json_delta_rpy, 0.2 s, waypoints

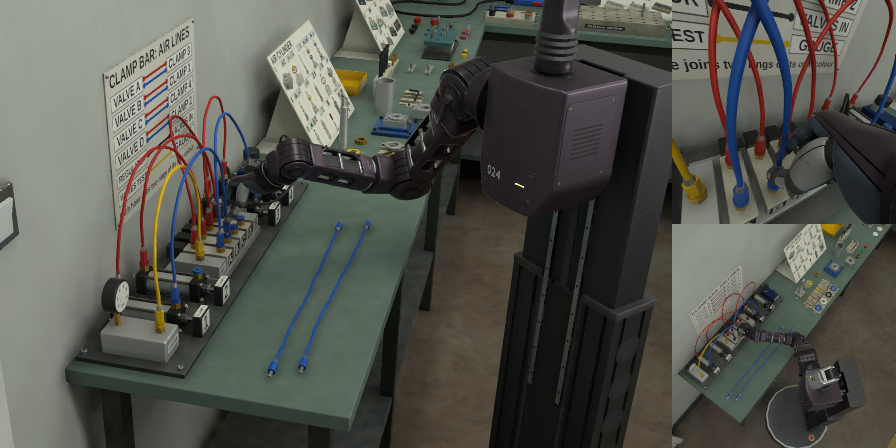R 391 -499 112, 50 -3 -86, -5 -100 1, 4, tips 14 27 104, 14 51 105, 5 36 57, -8 34 52, -17 32 48. Base. Camera 1131 990 924, -50 -74 -45, -84 55 3

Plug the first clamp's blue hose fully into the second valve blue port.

{"arm": {"position": {"x": -0.8, "y": 0.3, "z": 0.5}, "rotation": {"roll": -0.3, "pitch": -0.6, "yaw": 0.4}, "grip": 0.00, "thumb": {"thumb_x": -1.4, "thumb_y": 2.9, "thumb_z": 0.0}, "index": {"index_x": -0.7, "index_y": -4.0, "index_z": -0.1}, "middle": {"middle_x": -0.5, "middle_y": 0.2, "middle_z": 4.7}, "ring": {"ring_x": -0.6, "ring_y": 0.1, "ring_z": 4.3}, "little": {"little_x": 0.1, "little_y": 0.3, "little_z": 2.5}}, "base": {"forward": 0.1, "left": 0.2, "turn_left": 0.0}}
